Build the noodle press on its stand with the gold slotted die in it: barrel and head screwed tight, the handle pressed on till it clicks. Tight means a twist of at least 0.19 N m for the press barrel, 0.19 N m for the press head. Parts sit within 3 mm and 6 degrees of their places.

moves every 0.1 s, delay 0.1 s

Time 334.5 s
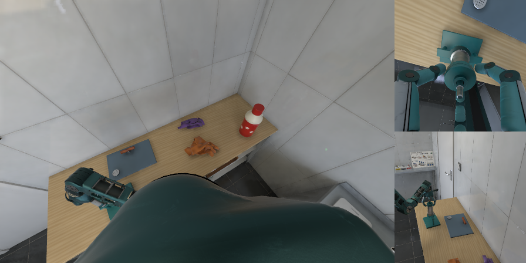C557 R384674275500600501592499540063t500460652i535520652m466520652e460636261

R499499501500450500500
R499499500499452500500
R499500500499463500500
R500500500500476500500
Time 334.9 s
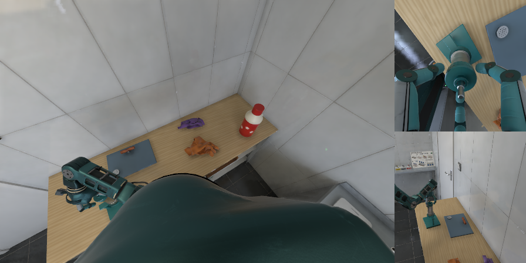C557 R384674275499600501540500592066t500458652i536521652m465520652e451630266

R500499500500488500500
hold
hold
hold
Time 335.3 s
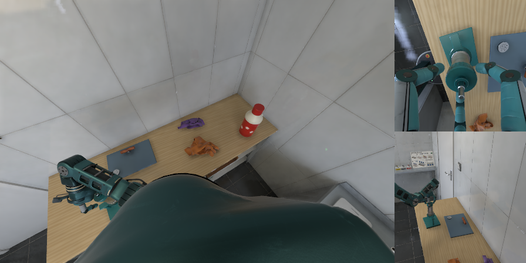C557 R384674275499600500517500598066t500458652i536521652m465520652e448627268

R500500500500497500500t500502500i498499500m502499500
R500500500500495500500t500507500i496498500m504498500
R500500500500495499500t500504500
Rt500504500i496498500m504498500
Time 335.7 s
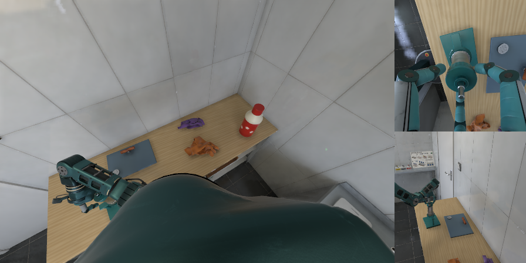C557 R384674275499600500513500599059t500462652i533519652m467519652e447626268

R500500500500501500500t500504500i501500500m504498500
R501500500500504500500
R501500500500510500500i494497499m505497499
R500500500500518500500t500511497i482489494m516491494
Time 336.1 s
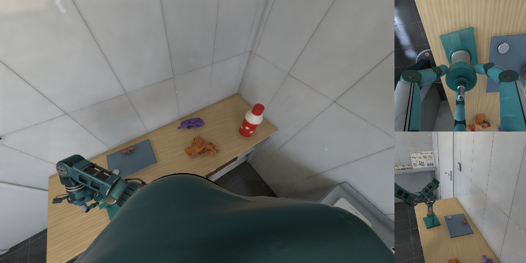C557 R384674275500600500516500599056t500465652i533519652m469518652e447626268

R500500500500532500500t500520493i472484488m526485488
R500501500501544500500t500522491i470483486m528484486
R500500500501549501500
R501500500500550501500
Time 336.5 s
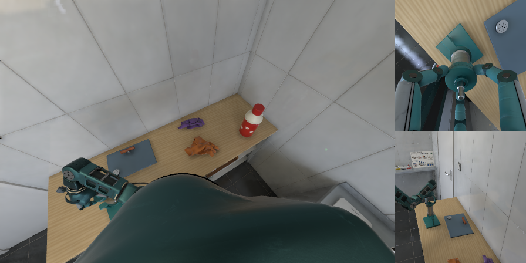C557 R384674275500600501564499577051t500467651i531518652m472516652e453631265

R501500501500550500500
R501500501500548500500
R501500501500537500500
R502500500501524500500
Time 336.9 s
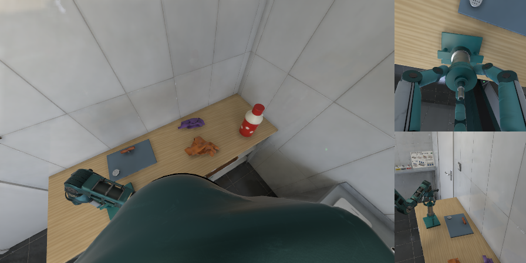C557 R384674276500600500599500515051t500467651i531518652m472516652e461637259

R502500500501511500500
R502500500500503500500
hold
hold
